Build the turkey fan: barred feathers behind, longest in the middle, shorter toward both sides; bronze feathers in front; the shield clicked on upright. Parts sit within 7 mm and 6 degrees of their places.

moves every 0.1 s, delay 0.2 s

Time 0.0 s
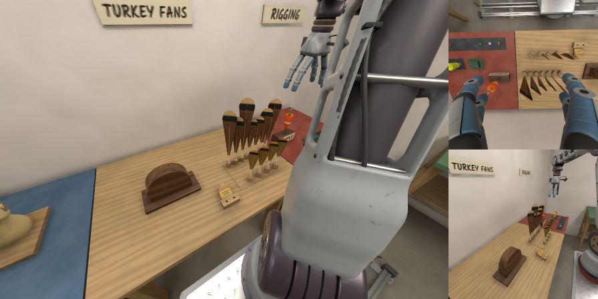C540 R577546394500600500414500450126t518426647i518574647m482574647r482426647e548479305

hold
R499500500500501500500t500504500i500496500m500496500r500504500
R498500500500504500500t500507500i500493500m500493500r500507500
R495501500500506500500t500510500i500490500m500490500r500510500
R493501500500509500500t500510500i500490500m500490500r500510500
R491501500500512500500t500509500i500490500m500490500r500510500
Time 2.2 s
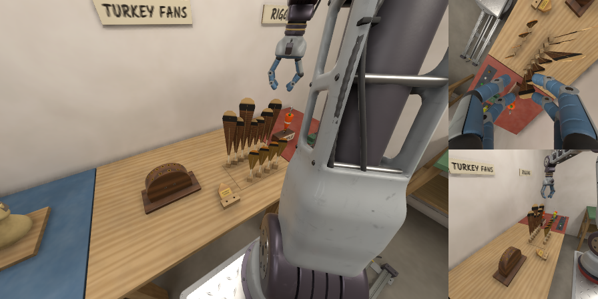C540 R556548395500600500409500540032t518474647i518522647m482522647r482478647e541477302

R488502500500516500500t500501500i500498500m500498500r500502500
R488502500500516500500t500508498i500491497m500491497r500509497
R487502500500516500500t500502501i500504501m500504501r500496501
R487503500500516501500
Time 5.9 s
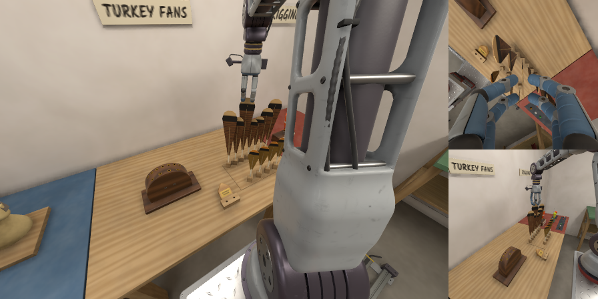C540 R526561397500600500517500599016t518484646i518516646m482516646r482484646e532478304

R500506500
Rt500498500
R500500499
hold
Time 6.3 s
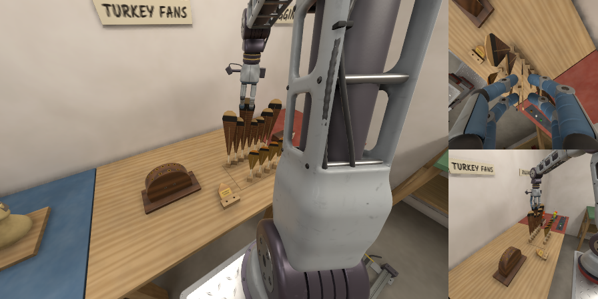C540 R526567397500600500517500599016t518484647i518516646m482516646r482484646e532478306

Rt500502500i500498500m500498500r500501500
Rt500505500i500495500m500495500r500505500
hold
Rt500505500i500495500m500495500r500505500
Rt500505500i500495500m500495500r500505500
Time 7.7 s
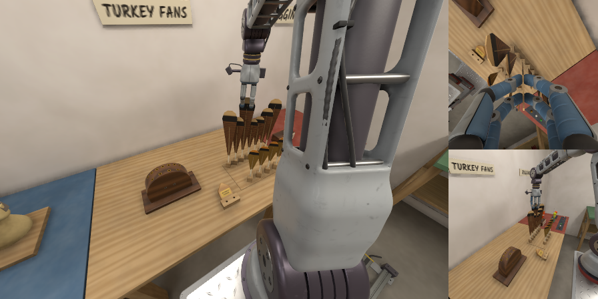C540 R526567397500600500517500599000t518494646i518506646m482506646r482494646e532478306

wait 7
R500497500
R501494500
R501490500
R501488500
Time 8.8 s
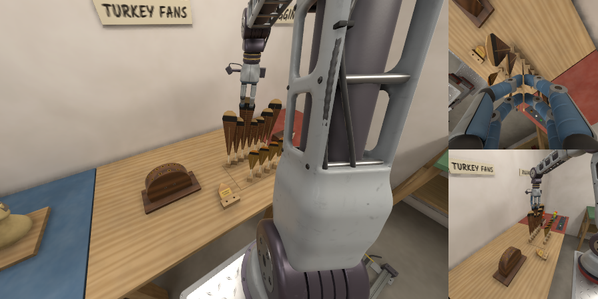C540 R526566397500600500517500599000t518495645i518506646m482506645r482494645e532478306

R500487499
R500487499
R500485500
R500482501
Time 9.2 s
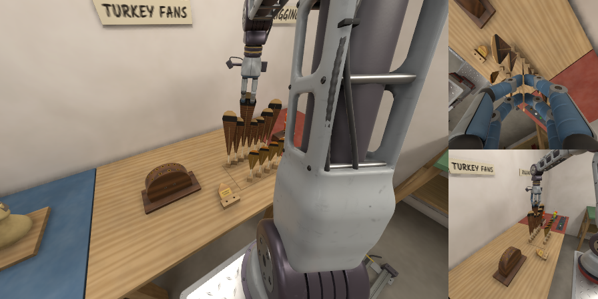C540 R527561396500600500517500598000t518495645i518506646m482506645r482494645e532478304

R500479501
R499476501
R498473501
R498471500
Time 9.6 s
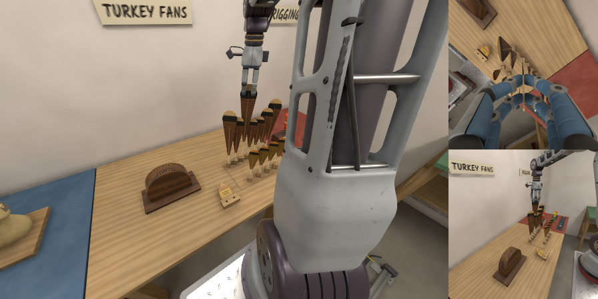C540 R527553396500600500517500598000t518495645i518506646m482506645r482494645e533477303

R498469499
R499468499
R500469500
R502471500
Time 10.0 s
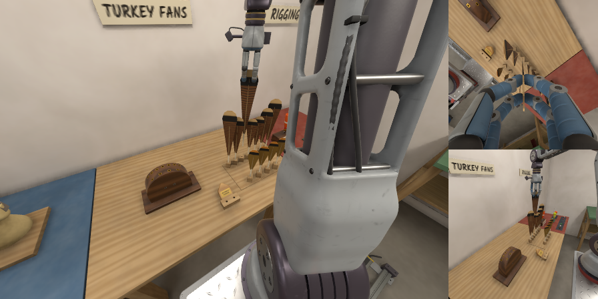C540 R526540396500600500517500599000t518495645i518506646m482506645r482494645e532477302

R502476500
R502482500
R501488500
R501493500
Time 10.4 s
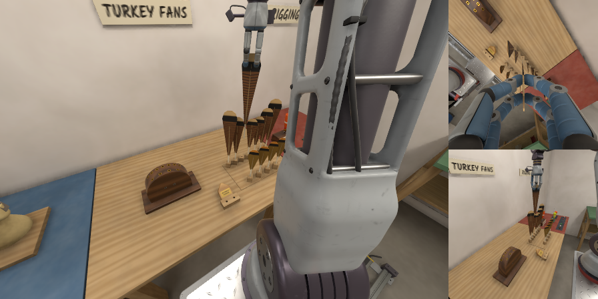C540 R526529396500600500517500599000t518495645i518506646m482506645r482494645e532477302

R500497500
hold
hold
hold
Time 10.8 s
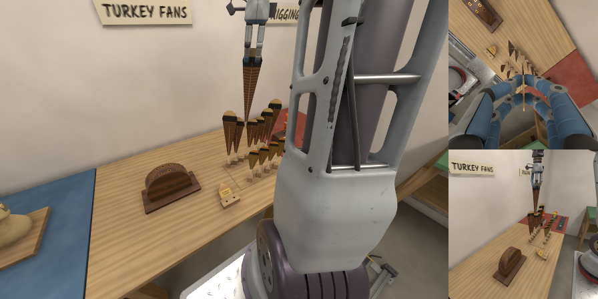C540 R527526396500600500517500598000t518495645i518506646m482506645r482494645e533477303

hold
R495500501
R489500502
R482501503
R476501504
R469500505
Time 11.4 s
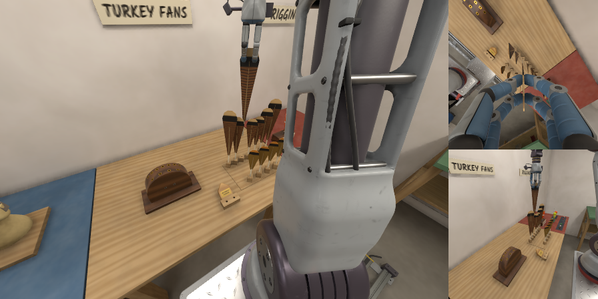C540 R523526397500600500517500598000t518495645i518506646m482506645r482494645e532477303

R466499505
R464499502500499500500
R463499498500498500500
R463498491500496501500
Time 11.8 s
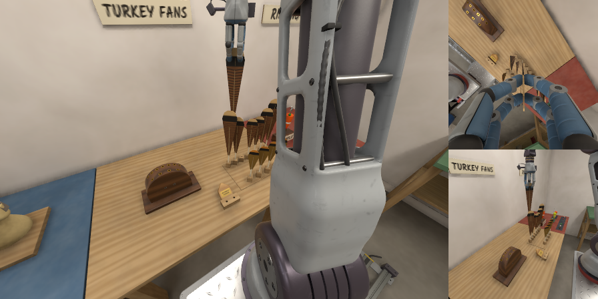C540 R510526399500600500517500599000t518495645i518506646m482506645r482494645e528479307

R464498486500493501500
R466498483501492500500
R468500483500491500500i500461470r500536473
R470501481500491501500
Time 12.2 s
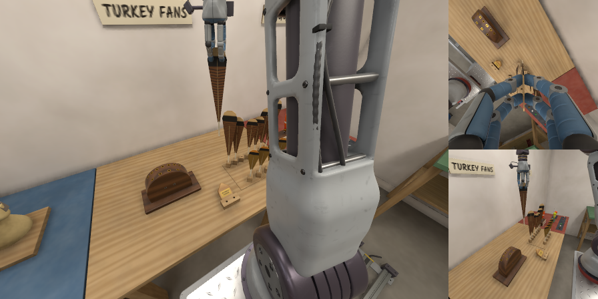C540 R494525395500600500509500600000t518495645i518506646m482506645r482494645e523479306

R469501480500491501500
R469499478500490500500
R470499479500490500500
R472499476500491501500
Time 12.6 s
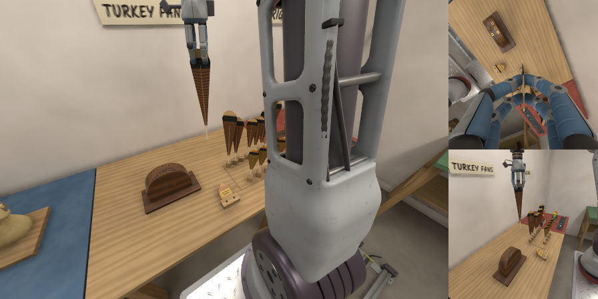C540 R481525386500600501496499600000t518495645i518506646m482505645r482494645e520478301

R472500474500491501500
R472501474500490501500
R472501474500490500500
R472501475500490500500
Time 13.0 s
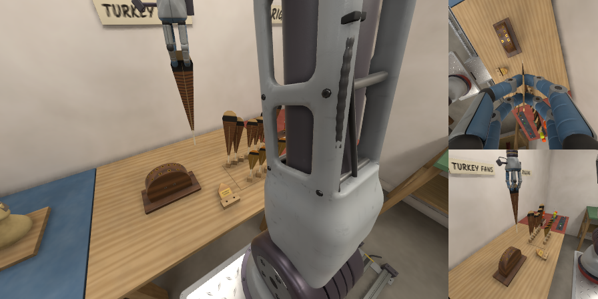C540 R468525376499600501482499598000t518495645i518506646m482505645r482494645e518476296

R472501476500490501500
R472500476500490501500
R472499476500490500500
R473500475500490500500
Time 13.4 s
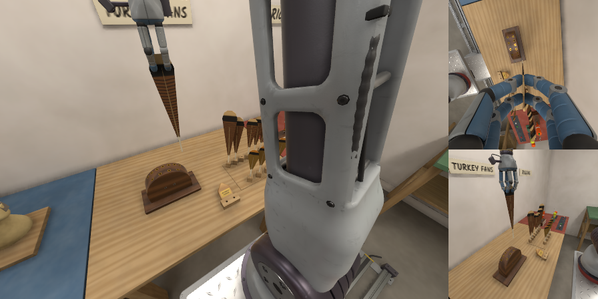C540 R456526365499600501467498594000t518495645i518506646m482505645r482494645e516475291

R475502474500490501500
R479503477500492501500
R483506483500494500500
R491509490
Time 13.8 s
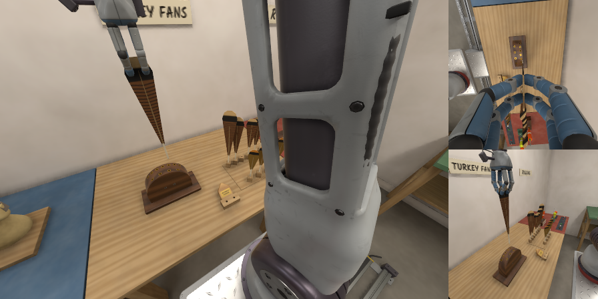C540 R445526354498600502454498589000t518495645i518506646m482505645r482494645e513475288

R498510497500499501500
R501507500
hold
hold
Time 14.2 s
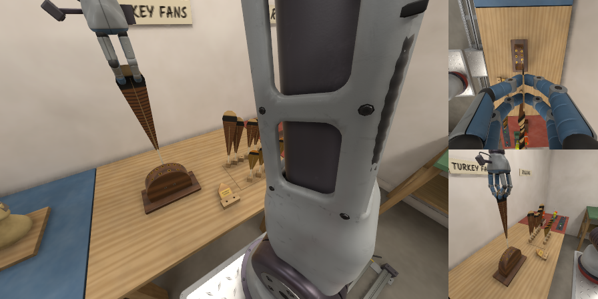C540 R442530351498600502450497587000t518495645i518506646m482505645r482494645e513475286

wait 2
R499500500
R498501499
R498502498
R498503498
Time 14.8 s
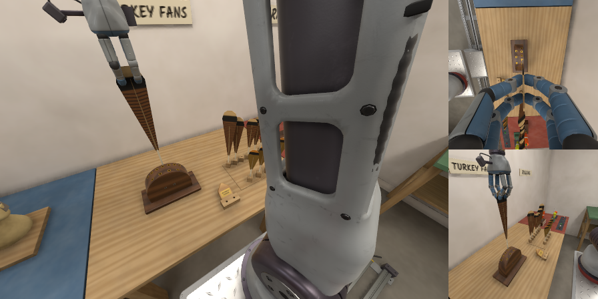C540 R442530351498600502450497587000t518495645i518506646m482505645r482494645e513475286

hold
hold
hold
hold
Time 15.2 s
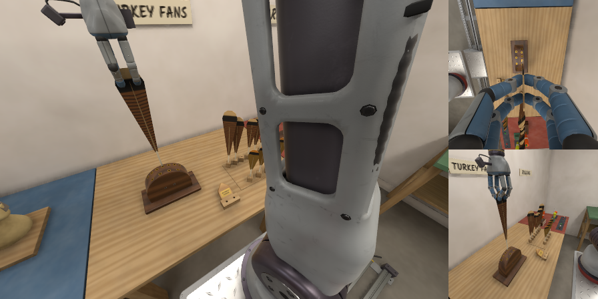C540 R441531350498600502450497587000t518495645i518506646m482505645r482494645e513475286

hold
R501500499
R501501499
hold
R501501500
R501501500r500536474
hold
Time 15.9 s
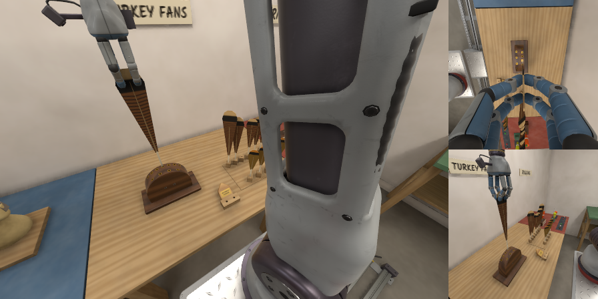C540 R441531350498600502450497587000t518495645i518506646m482505645r482494645e513475286

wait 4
R499501500
R499502499
R499502499
R500501499
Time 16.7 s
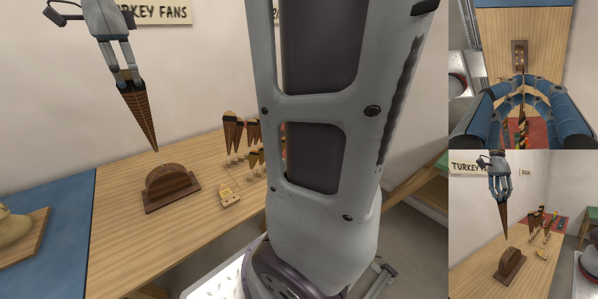C540 R441532350498600502450497587000t518495645i518506646m482505645r482494645e513475286

R500502500
R501502500
R500502500
R500501500
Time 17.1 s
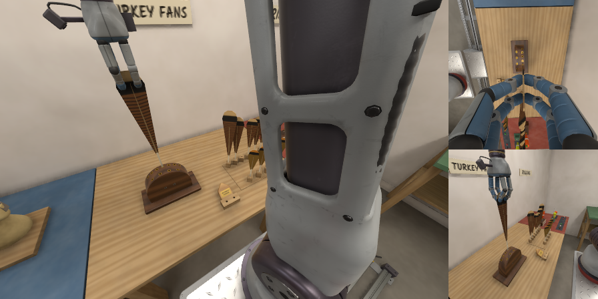C540 R441532350498600502450497587000t518495645i518506646m482505645r482494645e513475285

hold
hold
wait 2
R500502500
R500503499
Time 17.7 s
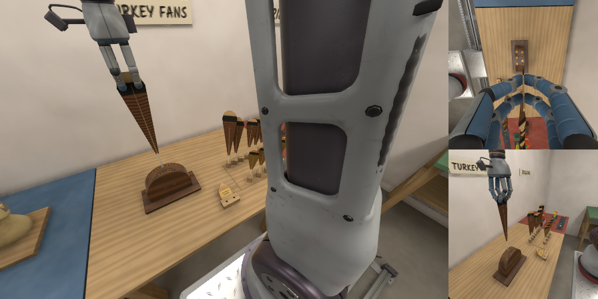C540 R441533350498600502450497587000t518495645i518506646m482505645r482494645e513475285

R500503499
R499503500
R499503501
R500504500
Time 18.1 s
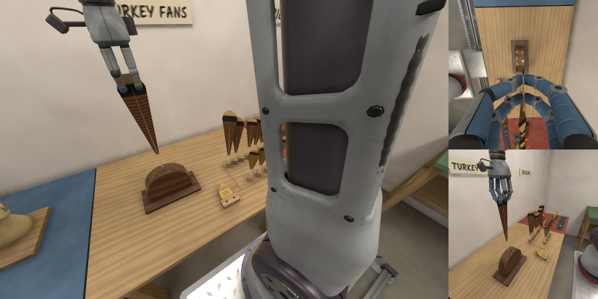C540 R441534349498600502450497587000t518495645i518506646m482505645r482494645e513474285

R500504500
R499505500
R499505500
R500505500
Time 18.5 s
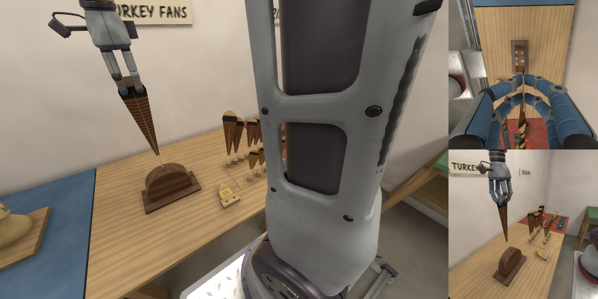C540 R441536350498600502450497587000t518495645i518506646m482505645r482494645e513475285

R500505501
R500504500
R500503500i500461469m500463473r500536475
R500502500
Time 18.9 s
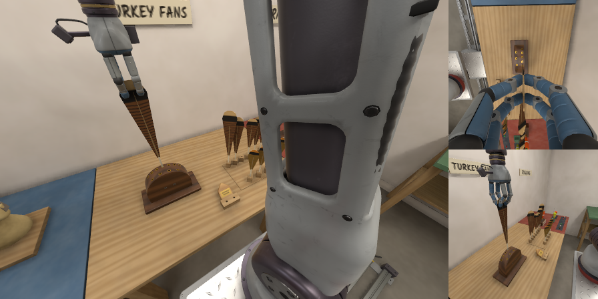C540 R441538350498600502450497587000t518495645i518506646m482505645r482494645e513475286

hold
R500501500
hold
hold
hold
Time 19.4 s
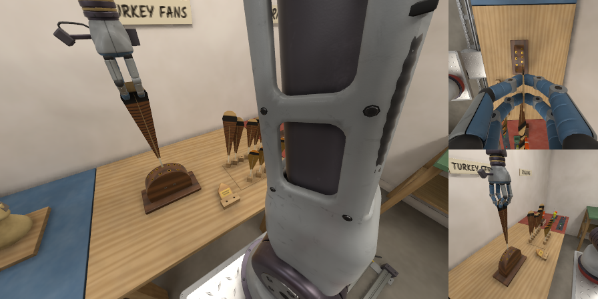C540 R441539350498600502450497587000t518495645i518506645m482505645r482494645e513475286

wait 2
R500501500
R500502500
R500502500
R499502500
R499503500
R500503500
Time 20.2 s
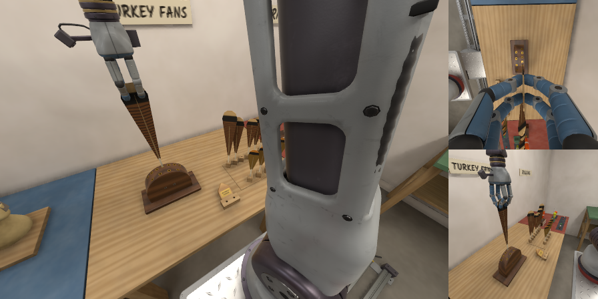C540 R441539350498600502450497587000t518495645i518506645m482505645r482494645e513475286

hold
hold
hold
hold
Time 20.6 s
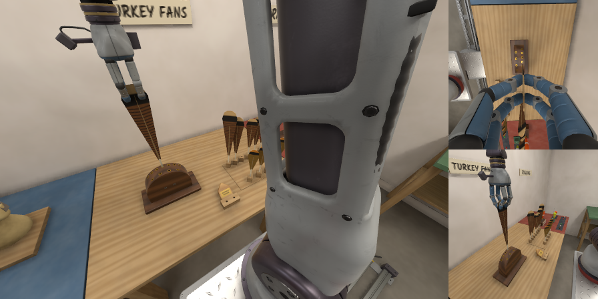C540 R441540350498600502450497587000t518495645i518506645m482505645r482494645e513475286

hold
R500501500
hold
R500503500
R499504500
R499505499
R500506499
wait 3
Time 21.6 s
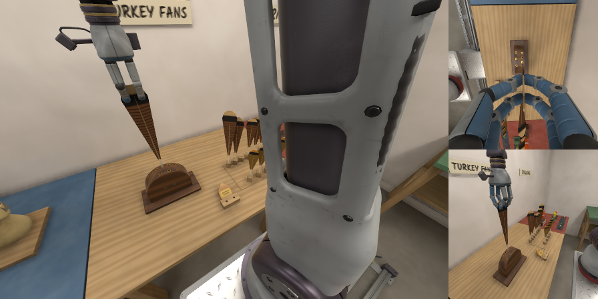C540 R441541349498600502450497587000t518495645i518506645m482505645r482494645e513475286

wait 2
R500504500t500522487i500467476m500470480r500529482
R501503500t500516492i500474484m500478488r500521490
R501502501t500511495i500481489m500485493r500513494
R500501501t500508496i500485492m500489495r500509496
Rt500506497i500488494m500492497r500507498
R500501500t500505497i500490495m500494497r500505498
Rt500504498i500492496m500496498r500504498
